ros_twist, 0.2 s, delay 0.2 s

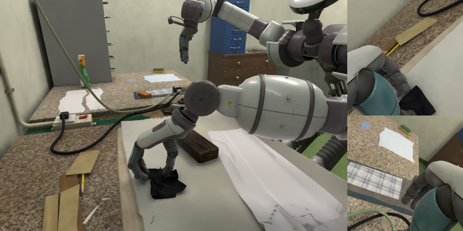R 646 -307 233, -1 1 -100, -23 -97 -1, 52, tips 22 21 153, 30 94 154, 6 94 154. L 953 312 21, 3 1 -100, -97 25 -3, 35, tips 22 -30 153, 30 -84 154, 6 -87 154. Camera 1053 833 402, -27 -89 -37, -96 29 -2

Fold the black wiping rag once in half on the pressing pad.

right_twist: {linear: {x: 0.000, y: 0.000, z: 0.000}, angular: {x: 0.00, y: 0.00, z: 0.00}}
right_gripper: {position: 0.053}
right_thumb: {thumb_x: 0.000, thumb_y: 0.000, thumb_z: 0.000}
right_index: {index_x: 0.000, index_y: 0.000, index_z: 0.000}
right_middle: {middle_x: 0.000, middle_y: 0.000, middle_z: 0.000}
left_twist: {linear: {x: 0.005, y: -0.003, z: 0.002}, angular: {x: 0.00, y: 0.02, z: 0.00}}
left_gripper: {position: 0.022}
left_thumb: {thumb_x: 0.000, thumb_y: 0.018, thumb_z: 0.003}
left_index: {index_x: 0.000, index_y: -0.008, index_z: 0.001}
left_middle: {middle_x: 0.001, middle_y: 0.008, middle_z: 0.000}
